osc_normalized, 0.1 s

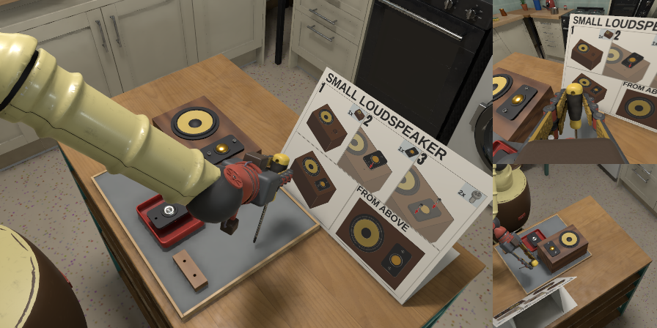R 587 -296 170, 78 15 -61, 19 -98 0, 32. Camera 120 -608 803, 52 43 -74, 64 -77 0

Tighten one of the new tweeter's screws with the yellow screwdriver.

[-0.005, -0.003, 0.012, 0.018, -0.095, -0.001, 0.60]
